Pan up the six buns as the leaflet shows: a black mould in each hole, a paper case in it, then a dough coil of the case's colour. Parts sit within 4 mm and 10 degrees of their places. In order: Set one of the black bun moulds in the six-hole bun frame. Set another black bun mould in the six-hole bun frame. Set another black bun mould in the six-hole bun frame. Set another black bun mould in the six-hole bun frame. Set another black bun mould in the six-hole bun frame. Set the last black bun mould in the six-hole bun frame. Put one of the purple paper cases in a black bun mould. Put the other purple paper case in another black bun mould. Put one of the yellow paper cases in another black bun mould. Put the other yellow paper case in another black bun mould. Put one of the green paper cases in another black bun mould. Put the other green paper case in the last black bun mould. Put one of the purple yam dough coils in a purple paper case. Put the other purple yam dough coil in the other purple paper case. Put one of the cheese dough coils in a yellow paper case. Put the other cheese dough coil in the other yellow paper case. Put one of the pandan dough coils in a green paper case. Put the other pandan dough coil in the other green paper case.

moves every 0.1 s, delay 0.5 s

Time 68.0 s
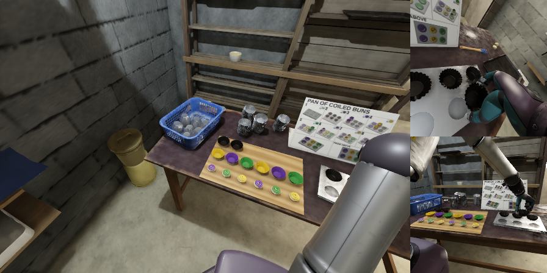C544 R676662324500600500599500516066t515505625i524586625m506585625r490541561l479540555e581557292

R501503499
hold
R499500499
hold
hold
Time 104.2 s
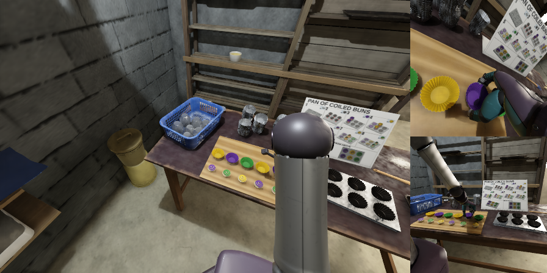C544 R592674364500600500567500575059t515509624i524584625m506583625r490540564l479540557e541552300

R562494494500514500500
R565498495500514500500
R567500496500514500500
R567501497500514499500
R566501498500513499500
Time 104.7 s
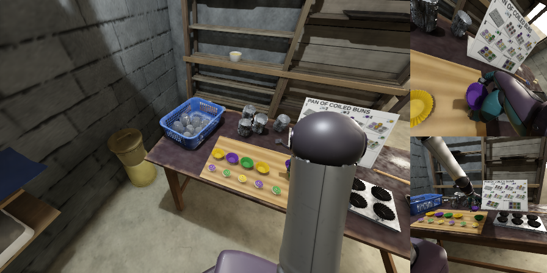C544 R606663363499600500575500566059t515509624i524584625m506583625r490540564l479540558e545548296

R563501497500512500500
R558502497500511500500
R552503497501510500500
R541505497501507499500
R531505496501505499500
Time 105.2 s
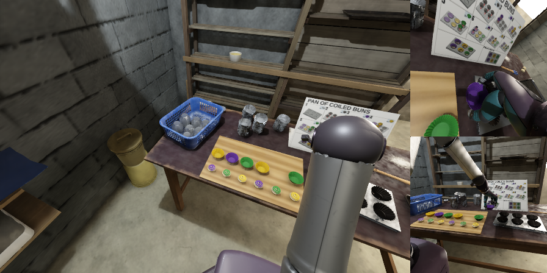C544 R637663362500600500588500547059t515509624i524584625m506583625r490540564l479540558e562555301

R517505496
R508503497
R502501499500501500500
hold
hold
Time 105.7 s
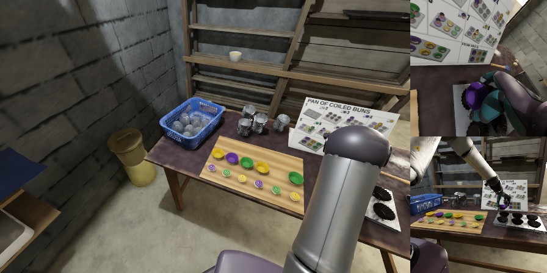C544 R657664361499600500593501536059t515509624i524584625m506583625r490540564l479540558e573563303

hold
hold
hold
hold
R499500499
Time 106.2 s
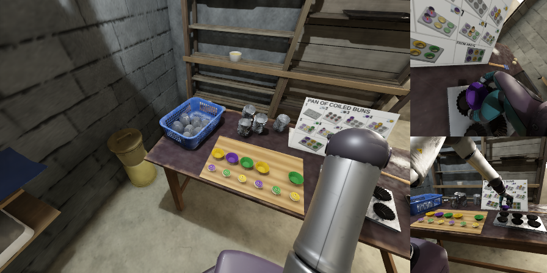C544 R660665360500600500594500534059t515509624i524584625m506583625r490540564l479540558e575565304

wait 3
R499505498
R499511497
R499517496
R499518497
R499515497
R498511498
R498507498
R499504499
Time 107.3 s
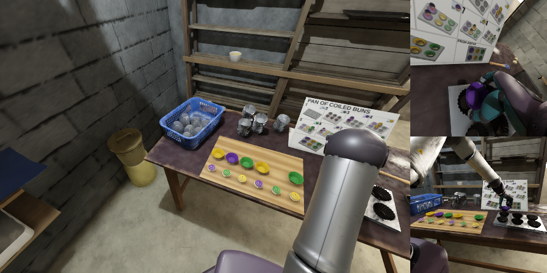C544 R660668360500600500594500534059t515509624i524584625m506583625r490540564l479540558e575566305

hold
hold
Rt500501500m500501500
hold
hold
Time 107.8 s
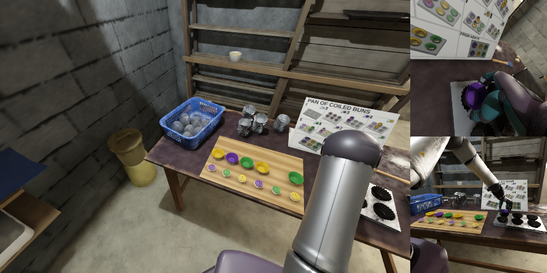C544 R660674359499600500594500534059t515509624i524584625m506583625r490540564l479540558e576569307

R499499499t500501500
R499498499t501500500i500499500m500499500
Rt500498500i500502500m500502500
R500498499t500495500i500505500m500504500
R500498499t500489500i500512500m500512500
Rt500487500i500513500m500515500r500500501l500500501
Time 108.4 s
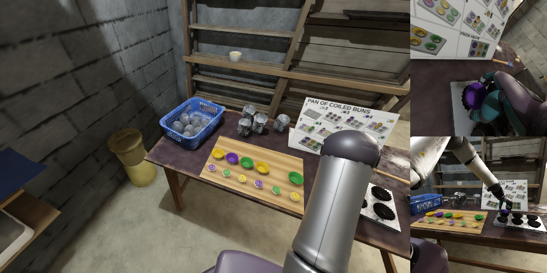C544 R660674359500600500594500534059t515509624i524584625m506583625r490540564l479540558e576569307

Ri500510500
Rr500500501
R499493500r500500501l500499501
R498485500500499500500
R489477502500498500500
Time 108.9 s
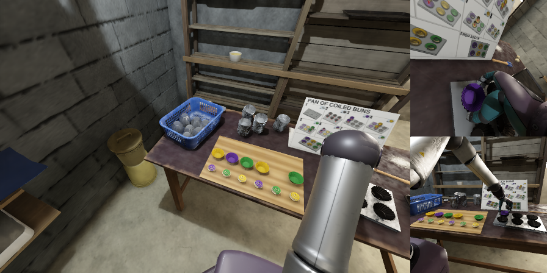C544 R659674359500600500594500534076t515501625i524593626m506591625r490540564l479540558e576569307

R476473504500496500500l501500500
R460474509500493500500
R447478511500491500500
R439486512500489500500
R435492511500488500500
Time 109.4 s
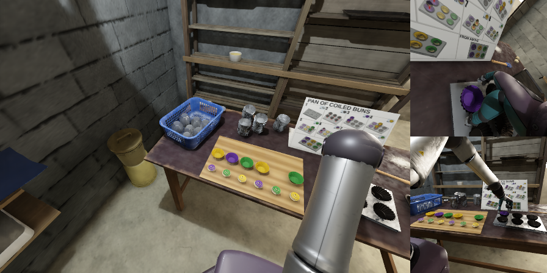C544 R658670359500600500594500534091t515494624i524600625m506600625r490540566l478539560e575566305

R434497512500487500500
R432499513500486500500
R432501514500486500500
R432501512500486500500
R433501512500486501500
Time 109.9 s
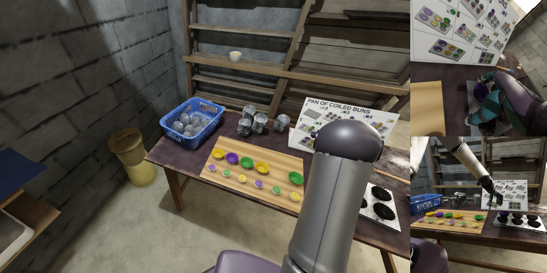C544 R637661365500600500588500547091t515494624i524600625m506600625r490540566l479539560e561556302

R432499512500485501500
R433498514500485501500
R433497515500485500500
R434498514500485500500
R434500512500485500500
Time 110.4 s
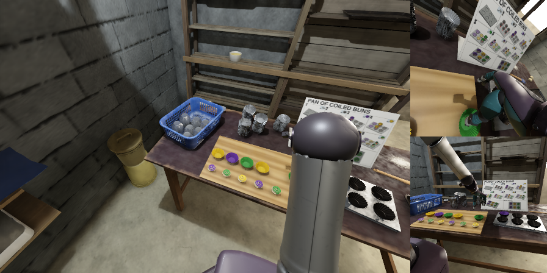C544 R610661370501600500578499563091t515494624i524600625m506600625r490540566l479539560e549552300

R434500511500484500500
R434500511500484501500
R434499511500484501500
R434499511500485501500
R437501510500486500500
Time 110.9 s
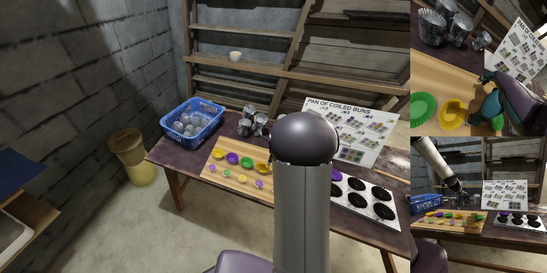C544 R577661377500600500560500580091t515494624i524600625m506600625r490540566l479539560e534549296

R442504510500488500500
R454507509500490500500
R466510508500493501500
R481510505500495501500
R491507503
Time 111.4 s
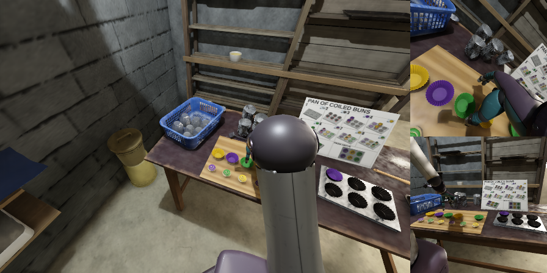C544 R548661383500600500539500592091t515494624i524600625m506600625r490540566l479539560e525549293

R498504501501499500500
hold
hold
hold
hold
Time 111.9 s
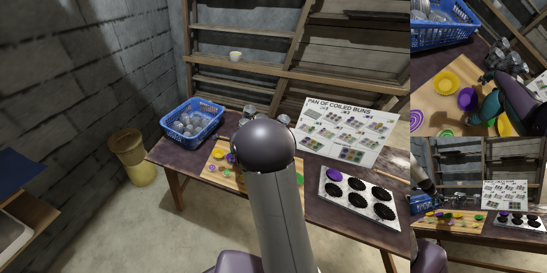C544 R534665386500600500529500596091t515494624i524600625m506600625r490540566l479539560e521552295

hold
R501499498
R502498498
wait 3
R501508500
R501517501
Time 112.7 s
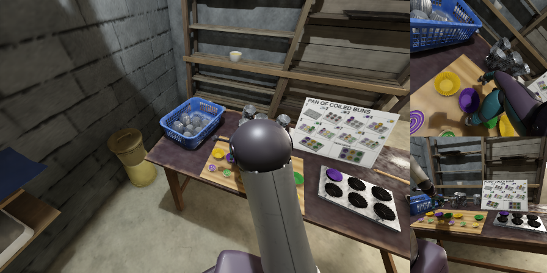C544 R534666386500600500529500596091t515494624i524600625m506600625r490540566l479539560e521552296

R501525502
R502527502
R502523501500500500500
R502517500
R501509499
hold
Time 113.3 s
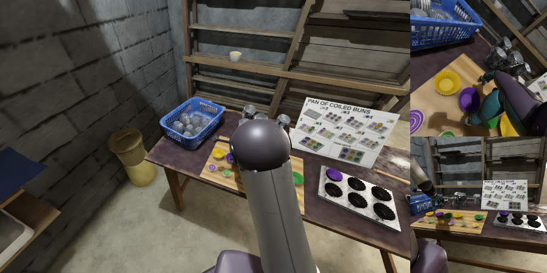C544 R534668387500600500529500596091t515494624i524600625m506600625r490540566l479539560e520554298

hold
hold
Rt500506500i500494500m500493501
Rt500512500i500488500m500487501
Rt500511500i500489500m500488500
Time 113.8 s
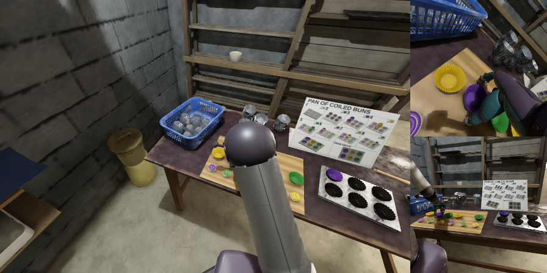C544 R535678388500600500529500596091t515494624i524600625m506600625r490540566l479539560e518559303

Rt500503500i500499500m500500499
Rt500502500i500499500m500499500r500500499l500500499
Rt500504500i500496500m500496500r500500501l500500499
Rt500503500i500497500m500495500r500500501l500500501
Rt500503500i500496500m500497500l500500501
Ri500499500r500500499l500500499
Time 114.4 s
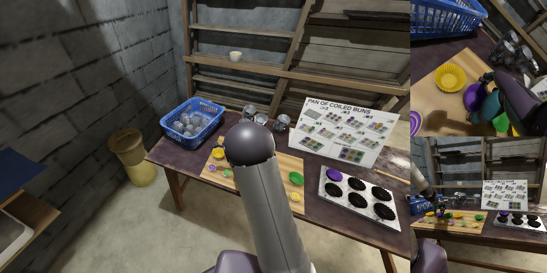C544 R535678388500600500529500596068t515505625i524589626m506587625r490540566l479539560e518559303

Ri500498500r500500499l500500499
Ri499500500m500499500r500500499
Rr500500498l500500499
Rt500502500i500499500m500498500l500500498
Rr500501498
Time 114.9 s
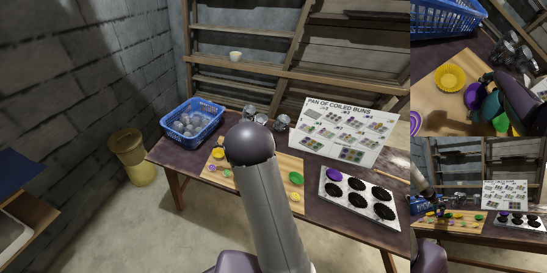C544 R535678388500600500529500596062t515508625i524586626m506585625r490540567l479539560e518559303

Rr500501498
Rt500502500i500498500l501501499
hold
hold
R500492499m500498500
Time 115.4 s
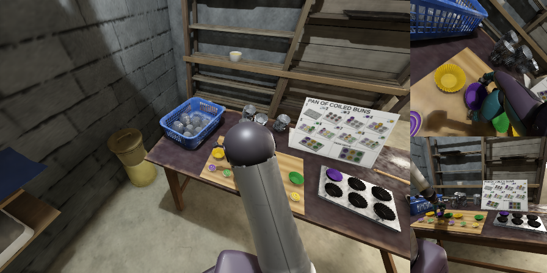C544 R535678388500600500529500596061t515509625i524586626m506583625r490540564l478539558e518559303

R500483499
R505472497500501500500t500503500m500499500
R512465495500503500500
R526465490500506500500
R540470484500509500500
R552480478500512500500
R559487475500514500500
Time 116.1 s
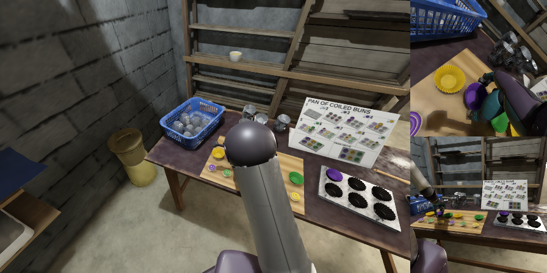C544 R535675387500600500529500596060t515509625i524585626m506582625r490541562l479540556e519557300

R562493472500515500500t500502500
R563495470500516500500
R563498470500517500500
R563500471500517500500
R564502472500517500500l500500501
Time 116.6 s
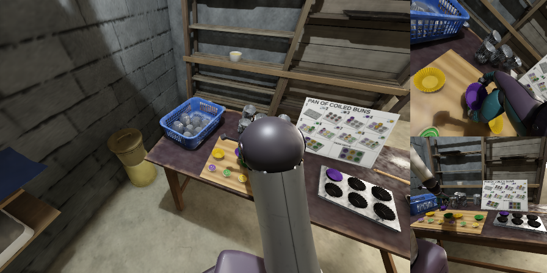C544 R549662382500600500540500592059t515509625i524585626m506583625r490541562l479540556e526549293

R566501472500517500500
R566500472500517500500
R565499472500517500500r500500501
R564500472499517500500
R563500472500517500500
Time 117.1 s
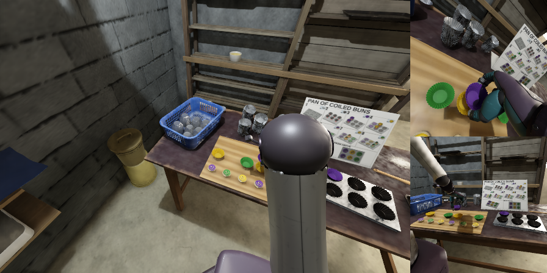C544 R577661370500600500562500579060t515509625i524585626m506583625r490541562l479540556e533546292

R564500473500517500500e527505507
R566499474500517499500e530506507
R565499475500517499500
R563499475500516499500
R558501475500515500500
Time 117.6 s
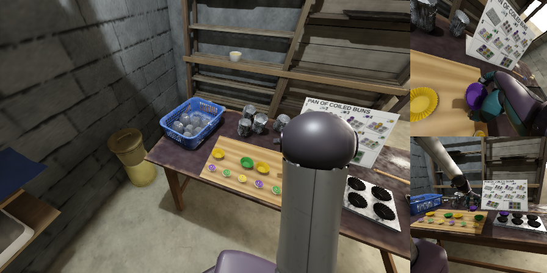C544 R605661358499600500580501560060t515509625i524585626m506583625r490541563l479540557e543547294

R552504475500513500500
R540507479500510500500
R529508485500507499500
R516507491500504499500
R508505495
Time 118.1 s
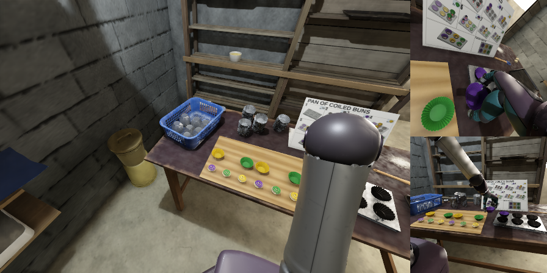C544 R630662348500600500592500540060t515509625i524585626m506583625r490541563l479540557e554550296

R503503497500501500500
hold
hold
hold
hold
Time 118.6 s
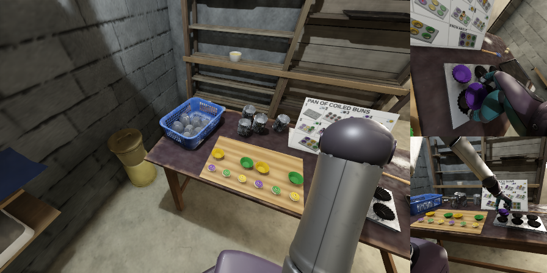C544 R648665340500600500596500526060t515509625i524585626m506583625r490541563l479540557e564554299

hold
R499499500
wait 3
R499506498
R499512498
R499518497
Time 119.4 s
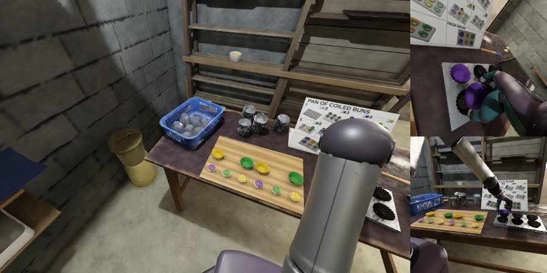C544 R648665340500600500597500526060t515509625i524585626m506583625r490541563l479540557e564555299

R499518498
R499516498
R499512498
R499508499
R499504499
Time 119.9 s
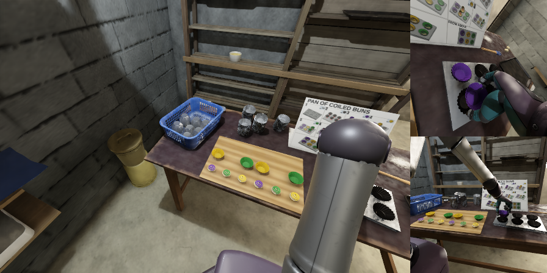C544 R648668340500600500597500526060t515509625i524585626m506583625r490541563l479540557e564555300

hold
hold
hold
hold
R500501499r500500499l500500499
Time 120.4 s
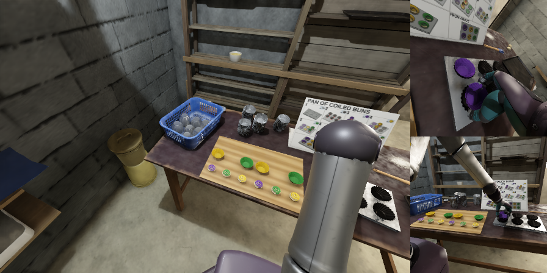C544 R647674339500600500597500526060t515509625i524585626m506583625r490541563l479540557e565559304

hold
Rm500498500
R499501499
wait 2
R500500499t500501500i500499500m500499500
R500499499t500499500i500499500m500499500
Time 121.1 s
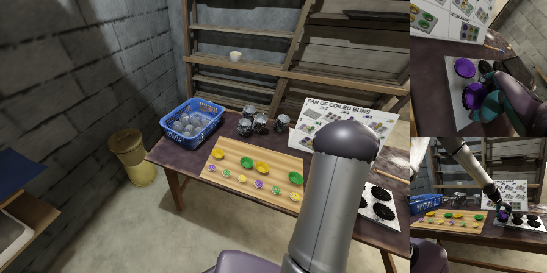C544 R647674339500600500597500526060t515509625i524585626m506582625r490541562l478540556e565559304

Rt500498500i500502500m500502500
Rt500496500i500505500m500505500
Rt500490500i500511500m500514500r500500501l500500501
Rt500487500i500512500m500517500r500500502
Rm500511500l500500502
Rr500500502
hold
R500499499r500499501l501499501
R500498499r500499501
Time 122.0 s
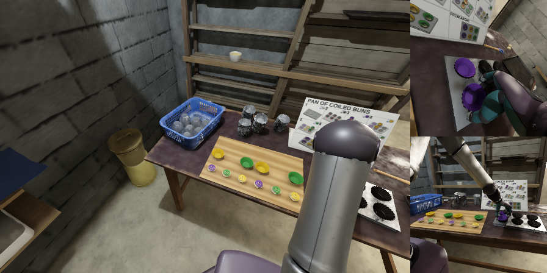C544 R647674339500600500597500526077t515501625i524594626m506593626r490541563l478540557e565559304

hold
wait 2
R499492500
R496483502500499500500
R486473506500496500500
R475468510500493500500
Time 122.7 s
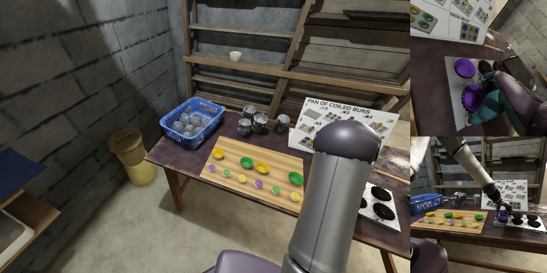C544 R647674339500600500597500526091t515494625i524599626m506600625r490540566l479539559e565559303

R460473516500490500500
R449481521500487500500
R439490525500484500500
R435495526500483500500
R435497526500482500500
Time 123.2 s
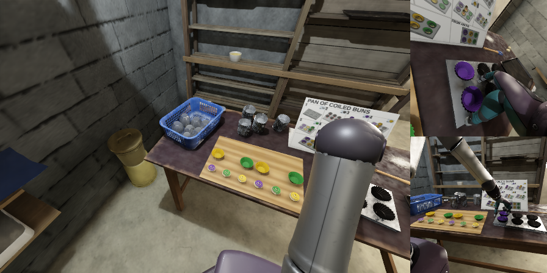C544 R645668341500600500596500528091t515494625i524599626m506600625r490540566l479539559e563556301

R437497525500482500500
R438499524500482501500
R438500524500481501500
R436501525501481501500
R436501526501482500500
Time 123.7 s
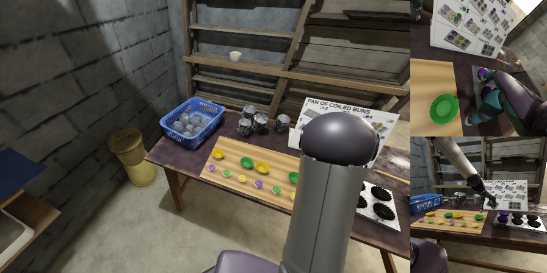C544 R621661351500600500588500548091t515494625i524599626m506600625r490540566l479539559e550548295

R439503525500483500500
R446506522500485500500
R458509516500488501500
R470511511500491501500
R483510505
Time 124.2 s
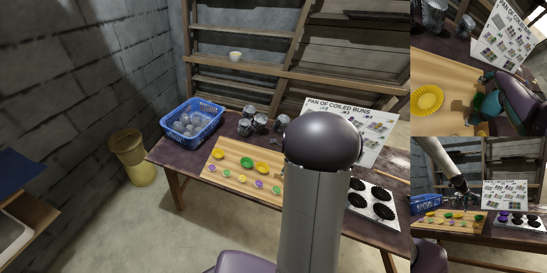C544 R593661363500600500571500571091t515494625i524599626m506600625r490540566l479539559e540546292

R491507502501497500500
R497503500501499500500
hold
hold
hold
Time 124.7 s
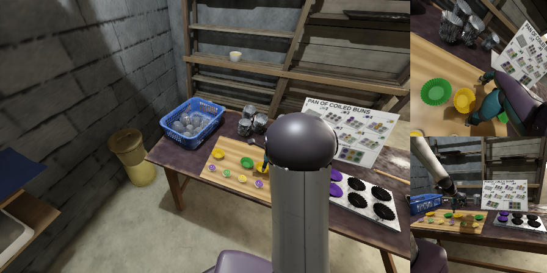C544 R573665371500600499555500583091t515494625i524599626m506600625r490540566l479539559e533548294

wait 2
R500508499
R500516499
R499524499
R499526500
R499524499
R499518499
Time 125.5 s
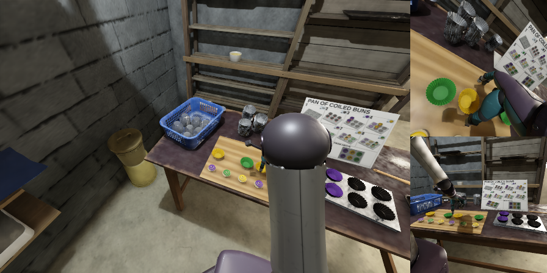C544 R572666372500600500555500584091t515494625i524599626m506600625r490540566l479539559e532549295

R500510499
hold
hold
hold
Rt500505500i500495500m500494500
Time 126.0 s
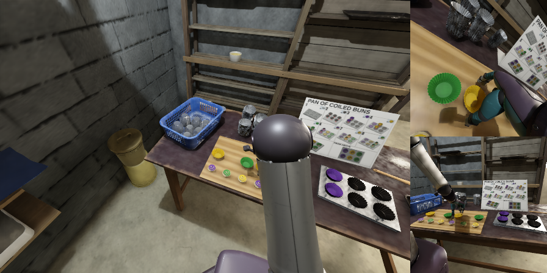C544 R571676372500600500554500584091t515494625i524599626m506600625r490540566l479539559e531554301

Rt500511500i500489500m500488500
Rt500511500i500489500m500488500
Rt500510500i500491500m500495500
Rt500503500i500496500m500495500
Rt500503500i500498500
Rt500501500m500498500r500500499
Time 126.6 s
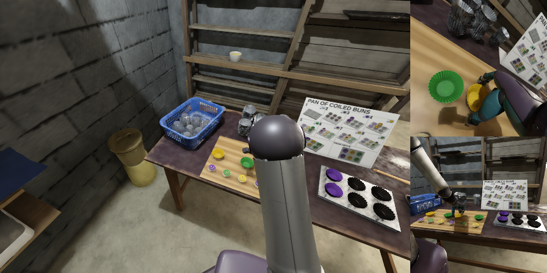C544 R571678372500600500555500584088t515495625i524598626m506598625r490540566l479539559e530556303

Rt500502500r500501498l500500499
Rt500500499m500499500r499500500l500501500
Rt500501500i500499500m500498500r500500499l500500499
Rt500501500i500498500r500500499l500500499
Rt500502500r500501498l500500498
